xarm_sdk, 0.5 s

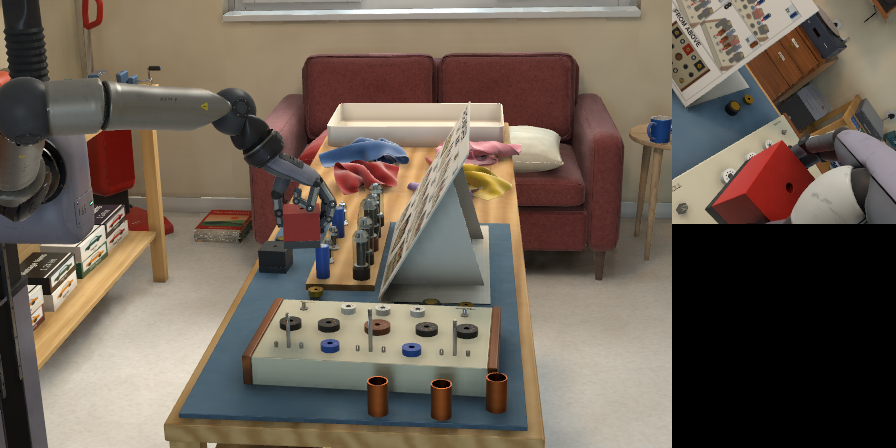R 540 -175 211, -1 2 -100, 99 16 -1, 50, tips 13 8 105, 20 71 106, 5 71 105, -8 36 46. Base. Camera 803 -1705 718, -13 94 -31, 99 13 -3
arm.set_servo_cartesian([539.5, -174.5, 211.0, -179.4, -1.3, 99.3])
arm.set_gripper_position(524)
arm.move_thumb(12.9, 8.3, 104.6)
arm.move_index(19.6, 70.6, 105.5)
arm.move_middle(4.6, 70.5, 105.2)
arm.move_ring(-8.3, 35.7, 46.5)
base.move(0.0, 0.0, 0.0)

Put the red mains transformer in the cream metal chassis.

arm.set_servo_cartesian([628.2, -274.6, 211.8, -179.3, -1.5, 90.8])
arm.set_gripper_position(370)
arm.move_thumb(15.6, 46.1, 93.9)
arm.move_index(18.5, 51.0, 102.5)
arm.move_middle(4.4, 51.4, 100.1)
arm.move_ring(-8.2, 35.3, 46.8)
